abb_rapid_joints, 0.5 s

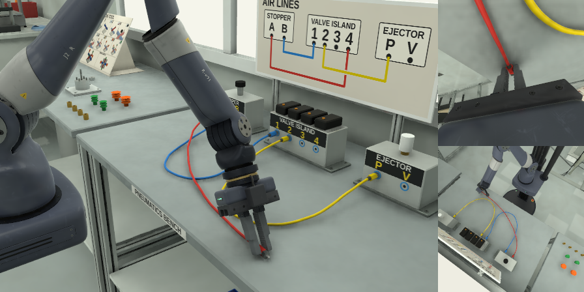R joints 31 50 98 -59 32 116, 404 -324 15, -5 -50 -87, 100 -10 0, 14. Torso joints 521. Base. Camera -59 -823 505, 55 74 -39, 80 -60 -1
MoveAbsJ [31.0,50.5,97.8,-58.9,31.9,115.7], vmax, fine, tool0;
g_MoveTo 13.8;
Set_torso [520.5];
Set_base [0.0,0.0,0.0];

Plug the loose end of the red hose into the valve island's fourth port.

MoveAbsJ [30.4,43.6,100.4,-56.4,29.3,102.7], vmax, fine, tool0;
g_MoveTo 0.0;
